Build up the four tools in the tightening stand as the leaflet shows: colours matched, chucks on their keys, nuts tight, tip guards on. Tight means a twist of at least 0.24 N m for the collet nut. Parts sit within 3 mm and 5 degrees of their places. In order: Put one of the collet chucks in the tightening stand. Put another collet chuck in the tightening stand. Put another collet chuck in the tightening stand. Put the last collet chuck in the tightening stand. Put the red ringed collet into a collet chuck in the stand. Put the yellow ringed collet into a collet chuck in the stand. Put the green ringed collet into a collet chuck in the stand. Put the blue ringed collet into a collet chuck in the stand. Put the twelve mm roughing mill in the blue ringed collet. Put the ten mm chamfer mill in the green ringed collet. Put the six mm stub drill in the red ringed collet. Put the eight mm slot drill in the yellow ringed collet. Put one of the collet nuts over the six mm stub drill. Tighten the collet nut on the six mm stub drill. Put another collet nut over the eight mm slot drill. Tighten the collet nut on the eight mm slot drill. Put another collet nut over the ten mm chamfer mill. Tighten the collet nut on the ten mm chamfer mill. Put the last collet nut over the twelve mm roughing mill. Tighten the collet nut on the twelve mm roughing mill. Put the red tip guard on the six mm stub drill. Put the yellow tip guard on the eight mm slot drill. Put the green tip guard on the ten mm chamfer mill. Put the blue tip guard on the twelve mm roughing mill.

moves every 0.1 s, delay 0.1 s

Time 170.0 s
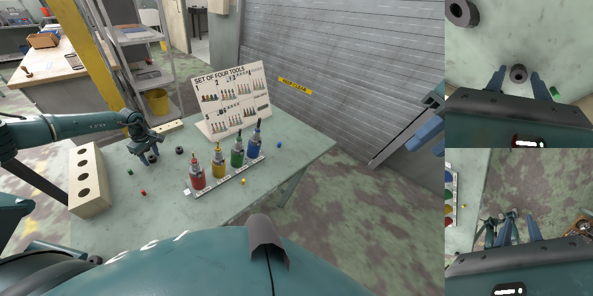C546 R598557303500600499595500469031e632526241 L423633360500600500456500410053e389549300 E512546

hold
L500500500500500500472
hold
hold
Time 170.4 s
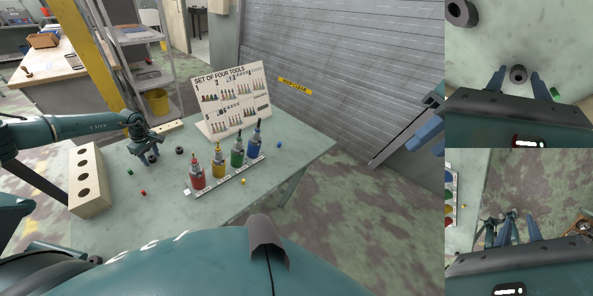C546 R598557303500600499595500469031e632526241 L423633360500600500456500410046e389549300 E512546

hold
hold
hold
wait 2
L501492500
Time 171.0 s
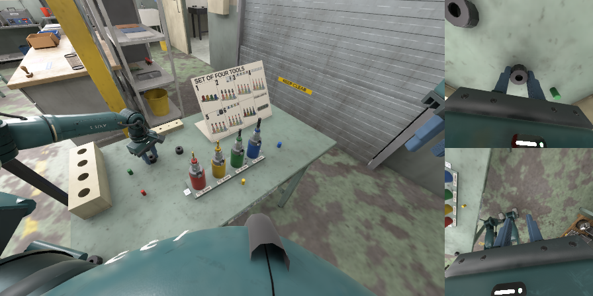C546 R598557303500600499595500469031e632526241 L423633360500600500456500410033e389549300 E512546

L502483499
L507473496
L514467491
L522465485
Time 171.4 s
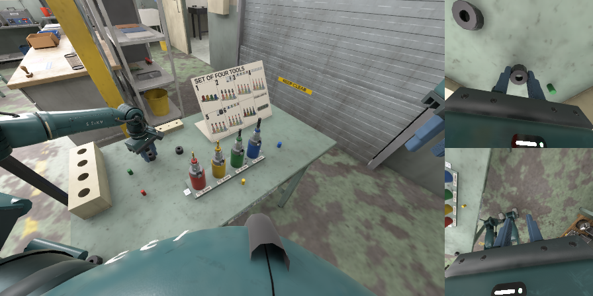C546 R598557303500600499595500469031e632526241 L427623358500600500456500410033e387545298 E512546

L529466481
L533466480
L534466481500500499500e503487504
L535465481
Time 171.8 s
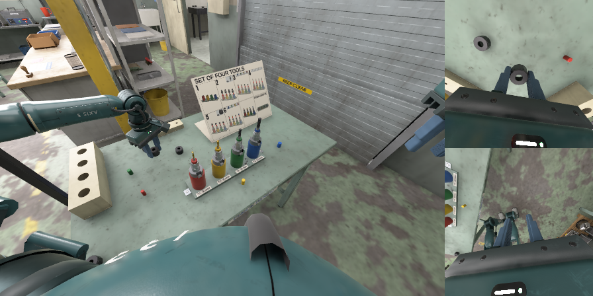C546 R598557303500600499595500469031e632526241 L438610351500600500456500410033e387541297 E512546

L536465480
L536466479
L536467480
L536467480
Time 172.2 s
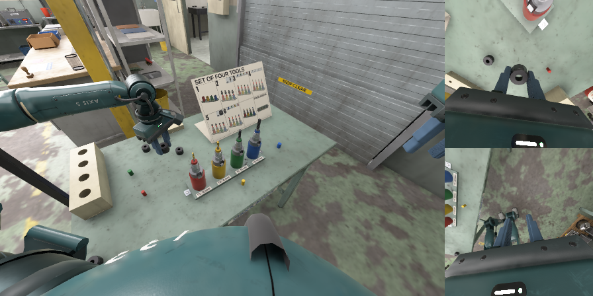C546 R598558303500600499595500469031e632527240 L453596342500600501456501410033e390537301 E512546

L535467480
L533468481e520484515
L532470482e520483514
L528478484
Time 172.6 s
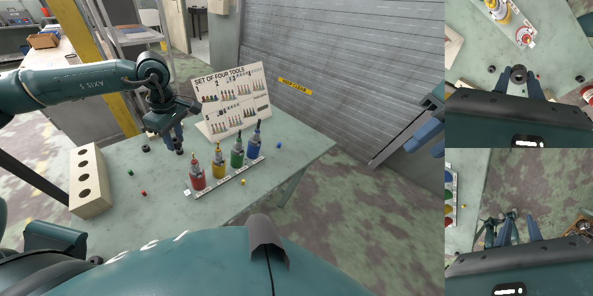C546 R598558303500600499595500469031e632526240 L468582334500600501456501410033e398531308 E512546

L523487487
L516498491
L510506494
L505508497
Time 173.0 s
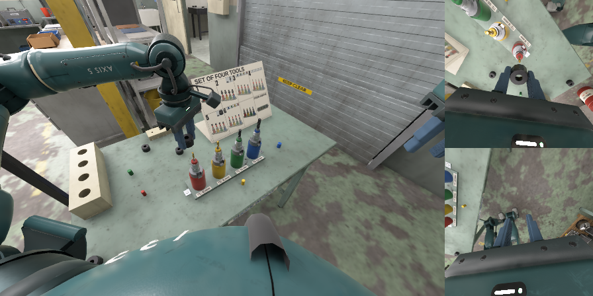C546 R598558303500600500595500469031e632526240 L477578329500600500456500410033e403529311 E512546

L502506499
hold
hold
hold
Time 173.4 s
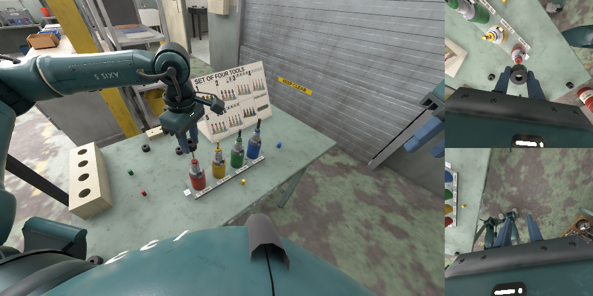C546 R598558303500600499595500469031e632526240 L478580329500600500456500410033e404530311 E512546

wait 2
L500501501
L500503503500500501500
L500505503
L500505501
L500505500
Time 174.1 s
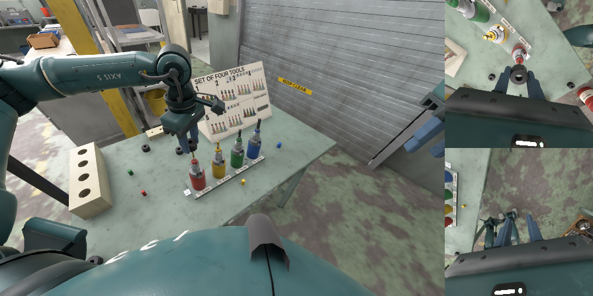C546 R598558303500600499595500469031e632526240 L478582330500600500456500410033e404531312 E512546

L500505500
L500506500
L500506500
L500505500
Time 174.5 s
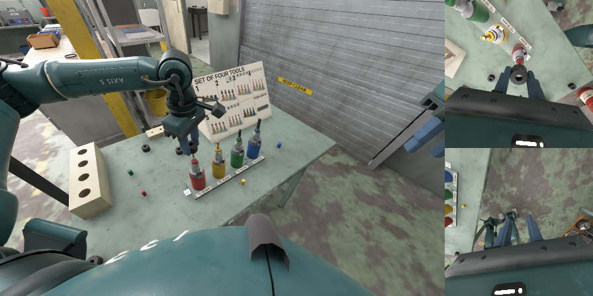C546 R598558303500600499595500469031e632526240 L478584330500600500456500410033e404532312 E512546

L500505500
L500505500
L500505500
L500505500
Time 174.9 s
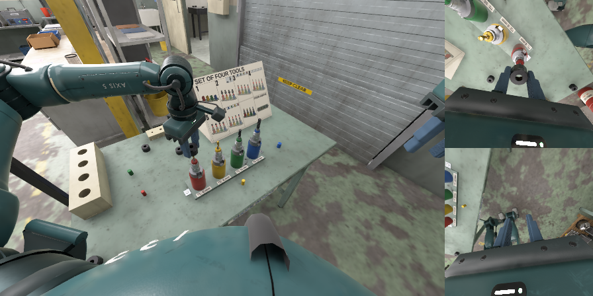C546 R598558303500600499595500469031e632526240 L478587330500600500456500410033e404533312 E512546

L500506500
L500506500
L500505500
L500505500
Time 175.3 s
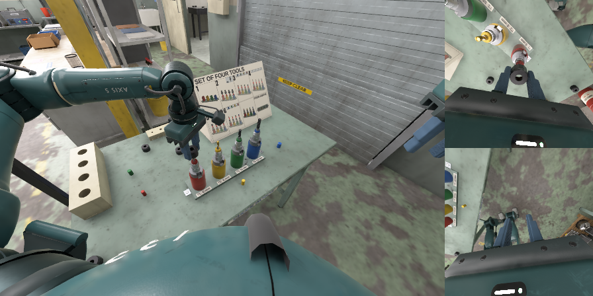C546 R598558303500600499595500469031e632526240 L478589330500600500456500410033e404534312 E512546

L500506500
L500506500
L500505500
L500505500
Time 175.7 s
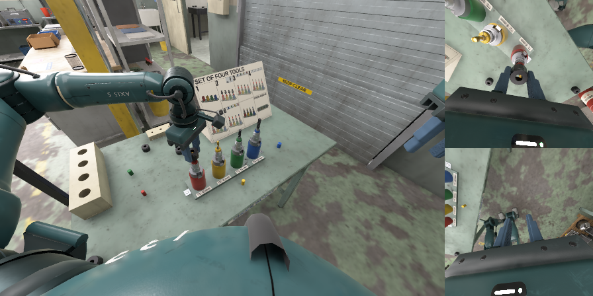C546 R598558303500600499595500469031e632526240 L478592330500600500456500410033e404535312 E512546

L500506499
L501506499
L501505500
L500505500
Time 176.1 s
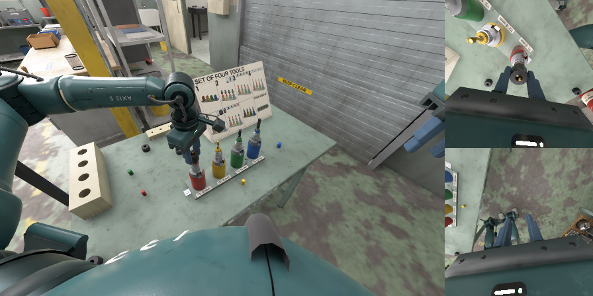C546 R598558303500600499595500469031e632526240 L478594329500600500456500410033e404536312 E512546

L500505500
L500506500
L500506500
L500505499
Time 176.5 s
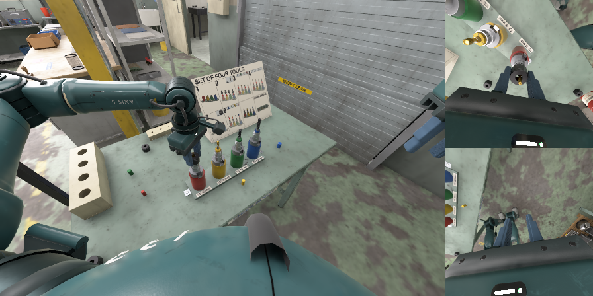C546 R598558303500600499595500469031e632526240 L478597329500600500456500410033e404537313 E512546

L500505500
L500504500
L500502500
hold
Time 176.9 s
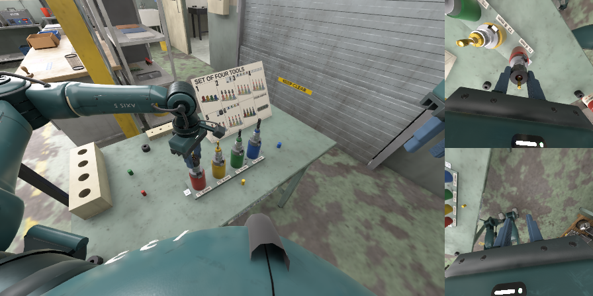C546 R598558303500600499595500469031e632526240 L478599329500600500456500410033e404538313 E512546

hold
L500500501500517500500e500497500
L500501501500535500500e500497500
L500501500500545500500e500498500
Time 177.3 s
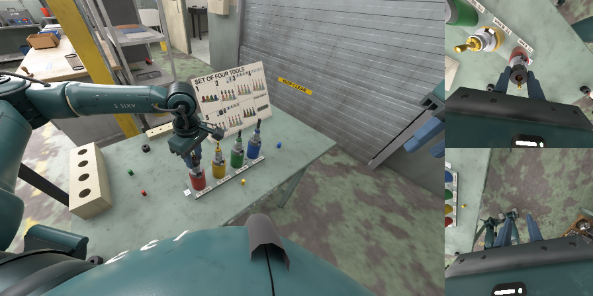C546 R598558303500600500595500469031e632526241 L478599329500600500435500424033e405537313 E512546

L499501500500549500500
L499501500500552500500
L499501500500553500500
L499501500500552500500
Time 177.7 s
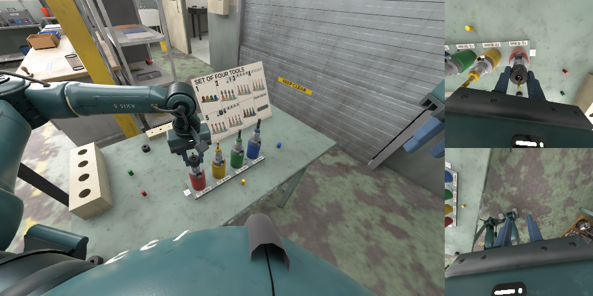C546 R598558303500600500595500469031e632527240 L478599329500600500401500488033e404538313 E512546

L499501500500552500500
Re500500499 L499501500500552500500e500498500
L499501501500552500500e501497500
L499501501500553500500e501499500
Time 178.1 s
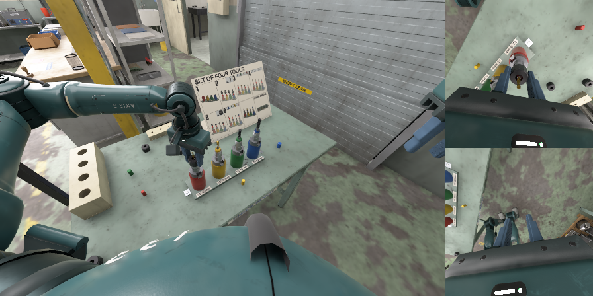C546 R598557303500600500595500469031e632526240 L478598329500600500420500561033e404537313 E512546

L499501501500553500500
L499501501500552500500
L499501501500552501500
L499501501500552501500e501498501
